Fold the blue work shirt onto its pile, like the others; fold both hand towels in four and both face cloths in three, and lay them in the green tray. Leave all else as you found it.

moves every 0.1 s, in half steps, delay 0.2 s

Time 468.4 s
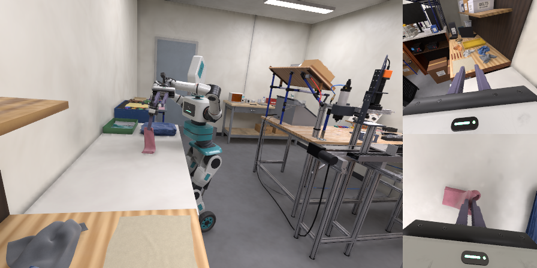C517 R404625649485598488488511599010e403541730 L446548518498536407400502503030e522530568

hold
R499486492500498502500
R498468486
R499452480
R499444478502500502500
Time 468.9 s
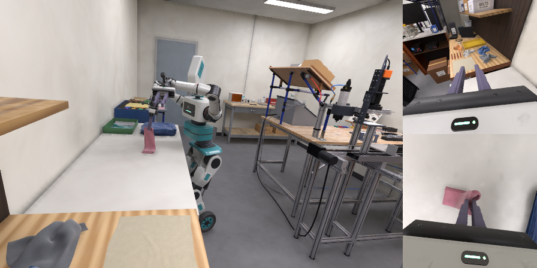C517 R403623648485598487487511599010e404540729 L446548518498536407400502503030e522530568

R497440479
R494440483500498502500
R492438489500498502500
R489436494502498502500e517474494
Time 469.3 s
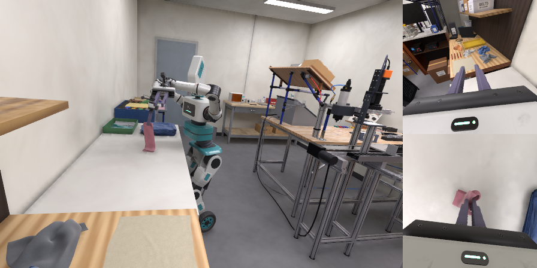C517 R403610644484598488487510599010e407536726 L446548517498536407400502503030e522530568

R484438502503500505500
R477442509503500505500
R470448514
R465452519503500505500
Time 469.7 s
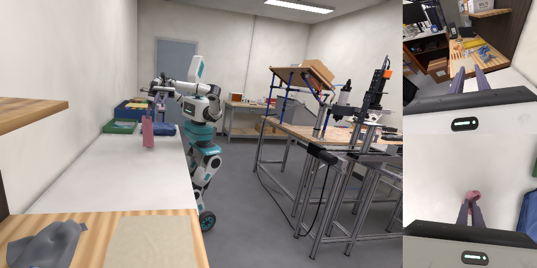C517 R400596643481598489486508599010e410531726 L446548518498536407400501503030e522530568

R460454523
R458456526503500505500
R455464530503498505500
R453472534503498505500
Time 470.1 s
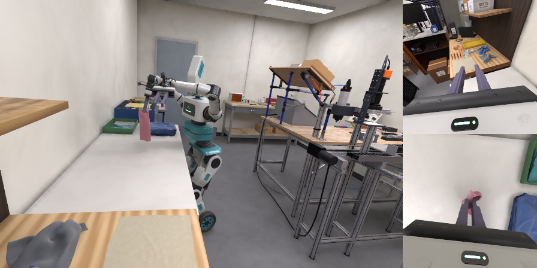C517 R392586648479597491485506599010e411529728 L446548518498536407400502503030e522530568

R452480537503500505500
R452484541503500505500
R453488546
R457490548502500502500
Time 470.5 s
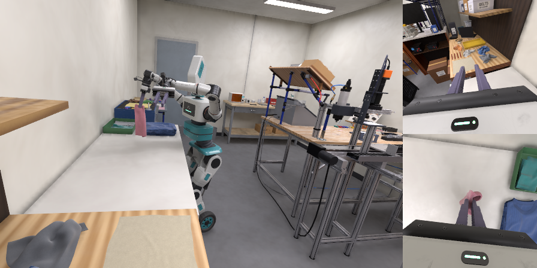C517 R381580655476597493484504599010e410530733 L446548518498536407400502503030e522530568

R459492549501500504500
R459492549e502502531
R461494549502500502500
R463494549502500502500
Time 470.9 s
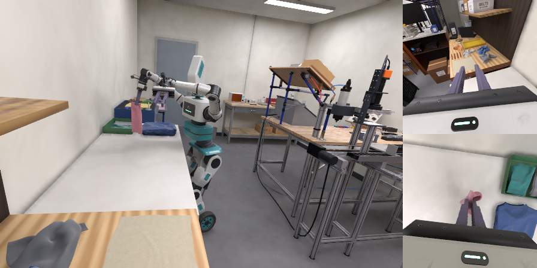C517 R371578666474596493484502599010e410531740 L446548518498536407400502503030e522530568

R464496551504500503500
R464496553
R464496551502500502500
R462496553
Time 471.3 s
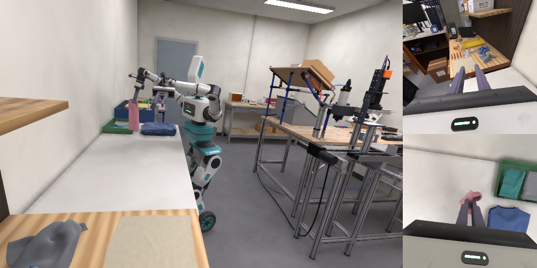C517 R363577677473596495484501599010e409534747 L446548518498536407400502503030e522530568

R462496553502500502500
R464498553
R464498553502500502500
R462498553501500504500
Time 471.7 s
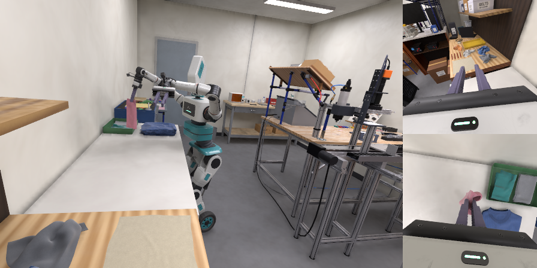C517 R355576689472596495484500599010e409536753 L446548518498536407400502503030e522530568

R462500551e505506523
R464502551502500502500e503504519
R464502553
R464504555
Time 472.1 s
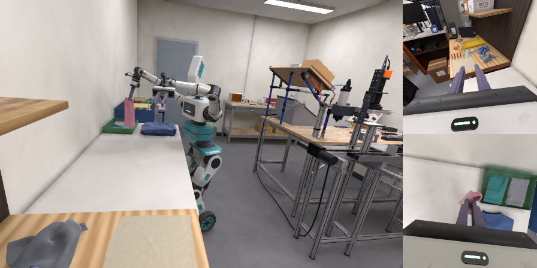C517 R346576700470595496484499599010e410538758 L446548518498536407400502503030e522530568

R464508553502500500500
R464508553
R464510553502500502500
R466510554
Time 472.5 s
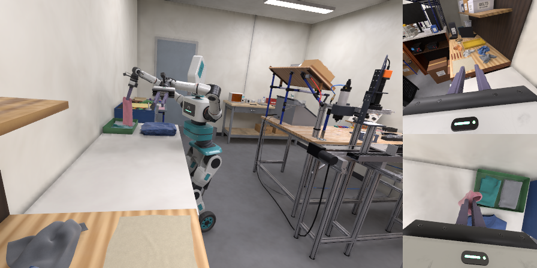C517 R338577712470595497484498599010e409541762 L446548518498536407400502503030e522530568

R466512554502500502500
R468512552
R474510541502500502500
R482508526
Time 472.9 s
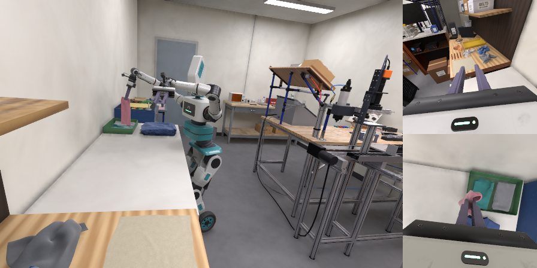C517 R330579724469595497483498599010e409544764 L446548518498536407400502503030e522530568

R492504513
R497500504
hold
hold
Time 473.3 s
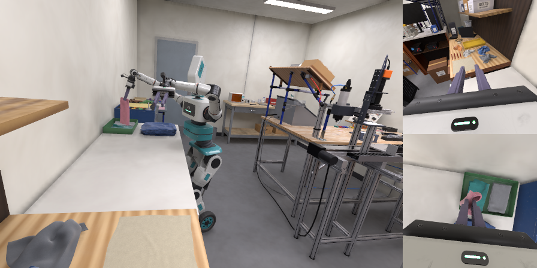C517 R327581729468595497484497599010e409545765 L446548518498536407400502503030e522530568

hold
hold
hold
hold
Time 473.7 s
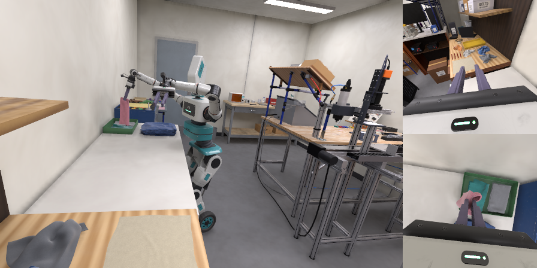C517 R327581729468595497484497599010e409545765 L446548518498536407400502503030e522530568

hold
hold
hold
hold
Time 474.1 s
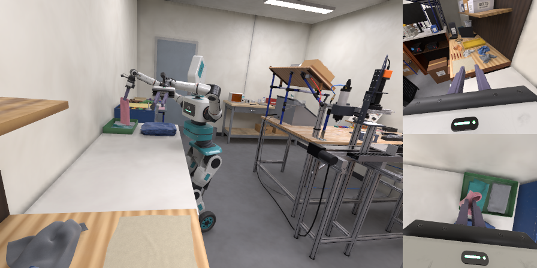C517 R327581729468595497484497599010e409545765 L446548518498536407400502503030e522530568

hold
hold
hold
hold
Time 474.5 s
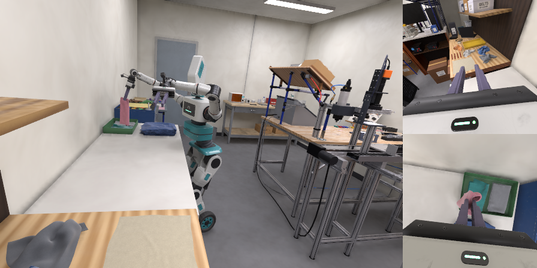C517 R327581729468595497484497599010e409545765 L446548518498536407400502503030e522530568

hold
hold
hold
hold
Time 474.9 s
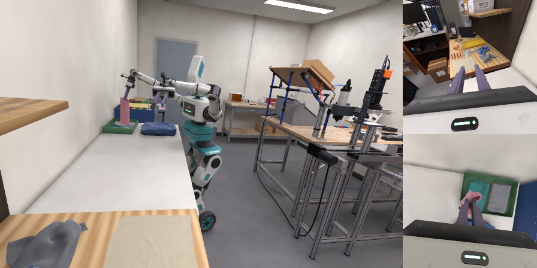C517 R327581729468595497484497599010e409545765 L446548518498536407400502503030e522530568

hold
R496506512502492500500
R495512523502484500500
R493520533504478501500
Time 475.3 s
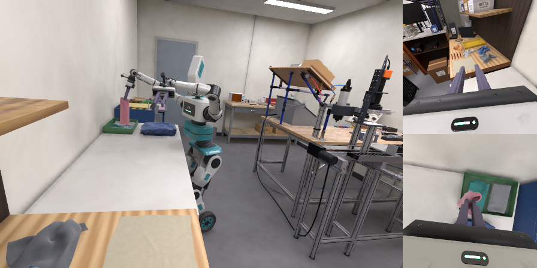C517 R327581729468595497483497598010e409546765 L446548518498536407400502503030e522530568

R491526535506474501500
R493536531506478501500
R496542528504484501500
R497546524504490503500e510518528
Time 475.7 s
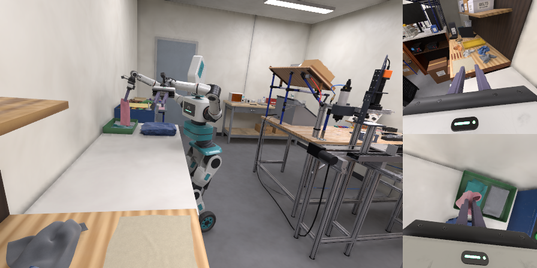C517 R325586736468595495466494594010e410550770 L446548518498536407400502503030e522530568

R495548523502494502500
R496546528502500502500
R495542534502506502500
R495538538502508502500
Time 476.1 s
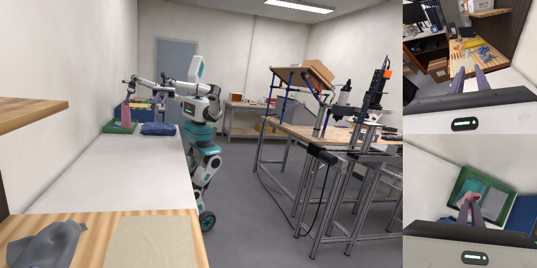C517 R324596742468594495460491591010e412554776 L446548518498536407400502503030e522530568

R494536540502508502500
R494536542504506503500
R492536541504506503500
R494536542502508500500
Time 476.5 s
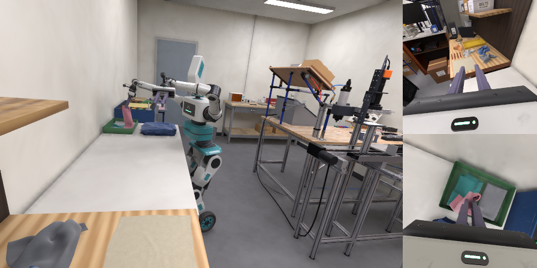C517 R323605750466594498466489593010e413559781 L446548518498536407400502503030e522530568

R494538542502508500500
R494538542504508503500
R494538542504508503500
R494538540502506502500
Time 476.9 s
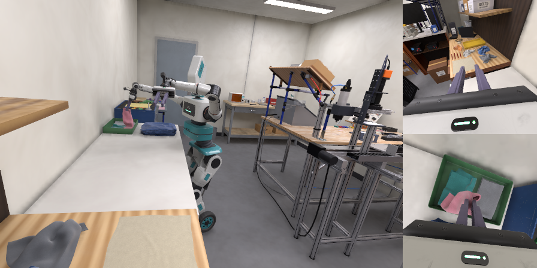C517 R321613760465594502471487595010e415563784 L446548518498536407400502503030e522530568

R492538539502506502500
R492538539502508502500
R494538540502508502500
R496538540504508503500
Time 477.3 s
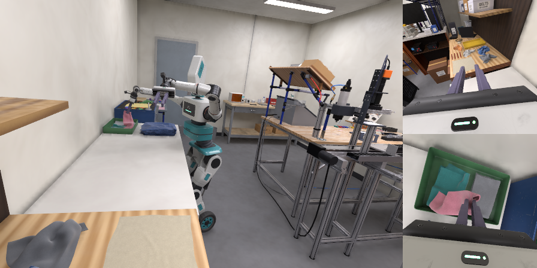C517 R320622769464593506476485596010e416566786 L446548518498536407400502503030e522530568

R494538540504506503500
R494538542502506502500
R494538542502506500500
R494540540504504501500
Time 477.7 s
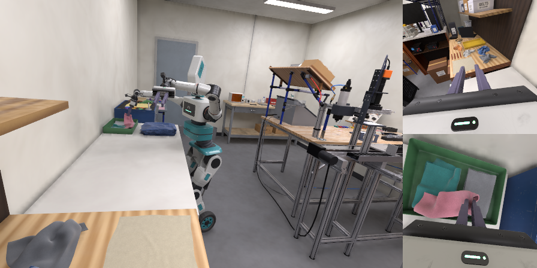C517 R319630777463592509482483597010e417569787 L446548518498536407400502503030e522530568

R493540537504504501500
R492538539504504501500
R493538537504504503500
R495540538
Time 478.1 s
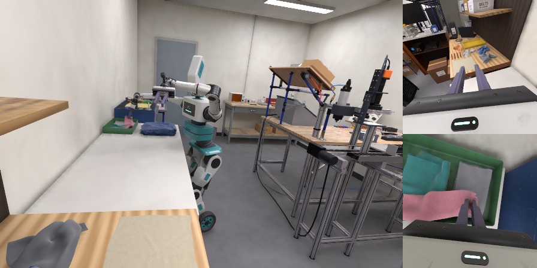C517 R317639786463592513486481597010e416571787 L446548518498536407400502503030e522530568

R495540536
R496530528
R497520518
R499510510
